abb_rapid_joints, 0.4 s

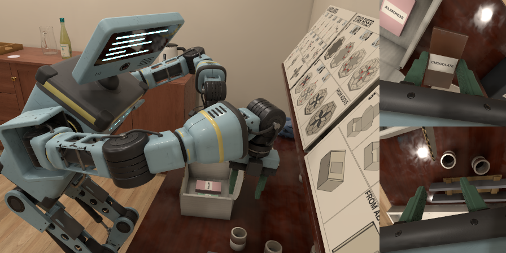R joints 140 27 -91 61 102 -107 -61, 626 -230 195, -10 -1 -99, 99 11 -10, 56. L joints 148 32 -106 107 -72 82 -81, 487 128 123, 0 0 -100, -47 88 0, 47. Torso joints 280. Base. Camera 609 -873 669, -18 88 -43, 98 22 4
T_ROB_R: MoveAbsJ [140.2,27.0,-91.3,61.0,102.4,-106.5,-60.6], vmax, fine, tool0;
T_ROB_R: g_MoveTo 56.5;
T_ROB_L: MoveAbsJ [148.5,32.4,-105.8,107.2,-71.7,82.1,-81.4], vmax, fine, tool0;
T_ROB_L: g_MoveTo 47.4;
Set_torso [279.6];
Set_base [0.0,0.0,0.0];

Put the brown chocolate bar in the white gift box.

T_ROB_L: MoveAbsJ [146.5,23.7,-103.8,102.5,-71.6,81.3,-91.3], vmax, fine, tool0;
T_ROB_L: g_MoveTo 43.7;
Set_base [-0.1,0.0,0.0];
